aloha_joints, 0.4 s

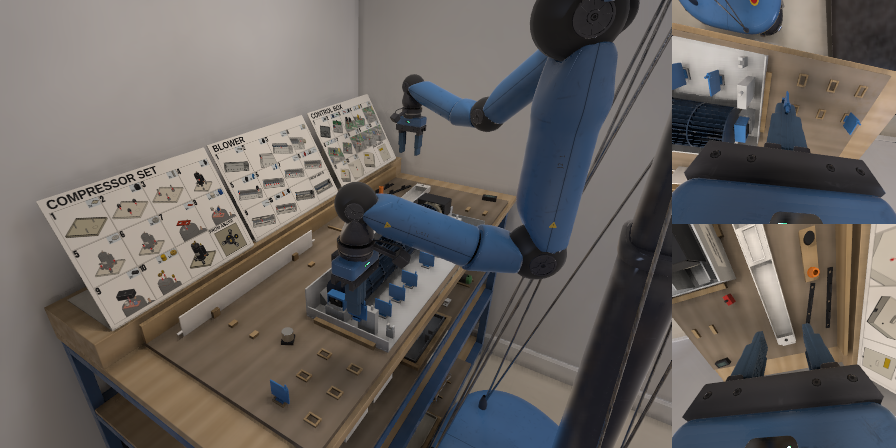R joints 24 38 65 0 -104 70, 603 -443 203, 0 0 -100, 100 -7 0, 51. L joints 27 -8 119 0 -111 -27, 344 349 141, 0 1 -100, 0 100 1, 2. Torso joints 806. Base. Camera -1 909 666, 50 -73 -46, -83 -56 -2
[0.463, -0.144, 2.077, -0.005, -1.929, -0.470, 0.02, 0.411, 0.670, 1.135, 0.002, -1.810, 1.228, 0.54, 0.806, 0.000, 0.000, 0.000]

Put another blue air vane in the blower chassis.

[0.227, -0.197, 2.140, 0.001, -1.941, -0.231, 0.00, 0.411, 0.669, 1.136, 0.002, -1.810, 1.228, 0.54, 0.806, 0.000, 0.000, 0.000]
